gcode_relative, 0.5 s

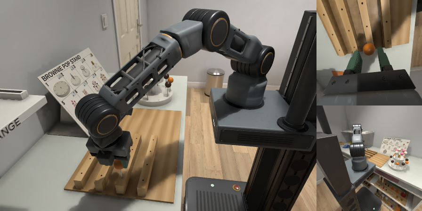R 469 376 133, 0 -30 -95, -100 3 0, 42. Base. Camera 295 760 539, 13 -85 -50, -99 -14 -1

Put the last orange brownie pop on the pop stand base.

G91 G1 X-0.2 Y-0.4 Z-23.5 A0.0 B0.0 C0.0 S30.4
